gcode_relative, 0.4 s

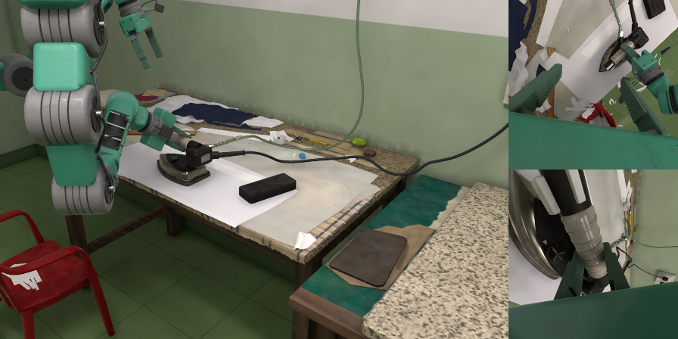R 426 -64 885, 77 -17 -62, 62 -3 78, 31. L 452 88 1116, 22 -26 -94, -86 -51 -6, 104. Camera -467 -1042 1449, 70 56 -44, 63 -78 0

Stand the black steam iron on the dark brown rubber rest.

T1 G91 G1 X1.4 Y-12.4 Z42.6 A-0.1 B0.1 C-1.1 S0.0
